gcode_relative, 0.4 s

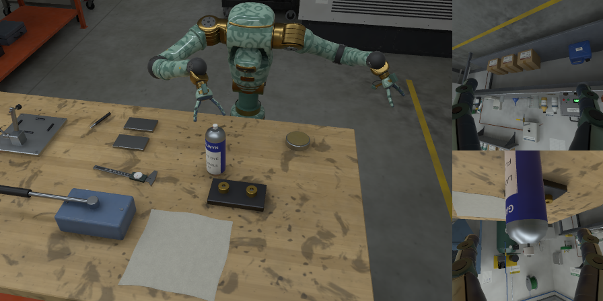R 506 -73 1062, 68 37 -63, -47 88 2, 83, tips 0 -50 96, 0 49 97. L 190 589 994, 37 60 -71, -85 53 0, 83, tips 0 50 96, 0 -49 97. Camera 1512 157 1829, -73 -13 -67, -17 99 0

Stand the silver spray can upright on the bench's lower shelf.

T1 G91 G1 X1.9 Y-3.6 Z-3.7 A0.6 B-3.2 C0.1 S83.2
